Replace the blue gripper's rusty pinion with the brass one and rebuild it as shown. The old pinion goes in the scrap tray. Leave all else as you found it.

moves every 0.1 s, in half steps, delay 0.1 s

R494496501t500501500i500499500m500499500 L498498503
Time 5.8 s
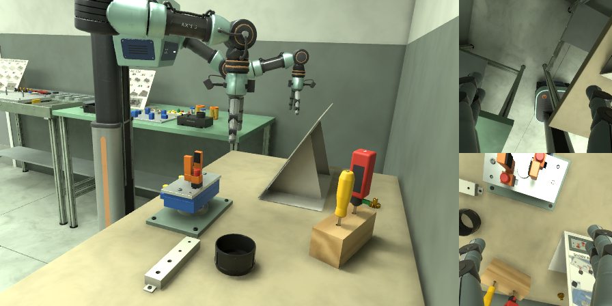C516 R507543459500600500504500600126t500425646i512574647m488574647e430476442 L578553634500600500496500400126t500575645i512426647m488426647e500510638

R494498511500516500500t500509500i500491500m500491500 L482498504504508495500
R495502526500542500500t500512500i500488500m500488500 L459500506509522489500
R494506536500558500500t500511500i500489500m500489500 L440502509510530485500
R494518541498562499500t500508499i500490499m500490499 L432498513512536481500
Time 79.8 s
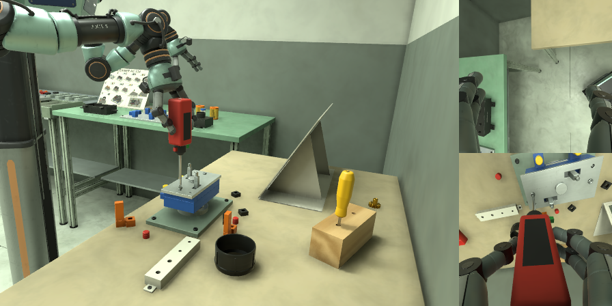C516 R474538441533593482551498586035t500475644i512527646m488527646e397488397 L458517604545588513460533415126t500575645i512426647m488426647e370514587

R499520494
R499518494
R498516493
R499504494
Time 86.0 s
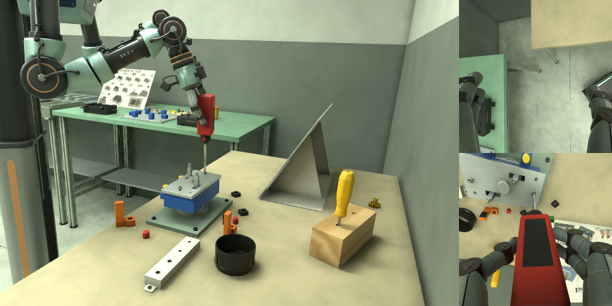C516 R487539471539592498510498599035t500475644i512527646m488527646e396515448 L458517604545588513460533415126t500575645i512426647m488426647e370514587

R500520497
hold
hold
R497520498
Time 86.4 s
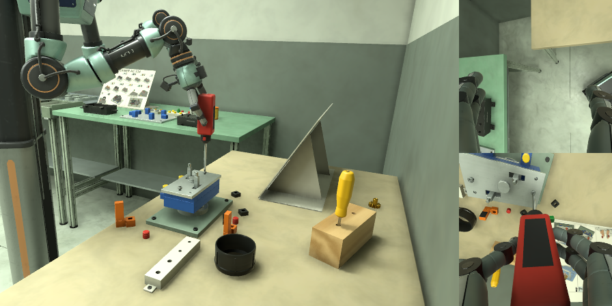C516 R487538471539592498510498599035t500475644i512527646m488527646e396515448 L458517604545588513460533415126t500575645i512426647m488426647e370514587

hold
R498520496
hold
hold
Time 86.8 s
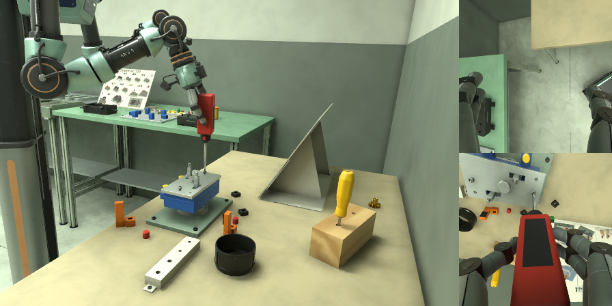C516 R487538471538592498510498599035t500475644i512527646m488527646e396515448 L458517604545588513460533415126t500575645i512426647m488426647e370514587

hold
hold
hold
hold
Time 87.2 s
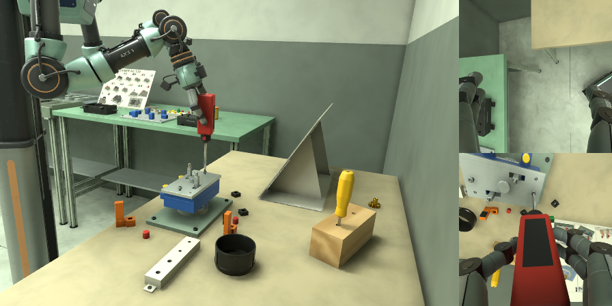C516 R487538471538592498510498599035t500475644i512527646m488527646e396515447 L459517604545588513460533415126t500575645i512426647m488426647e370514587

hold
R498522496
R497520498
R497518498
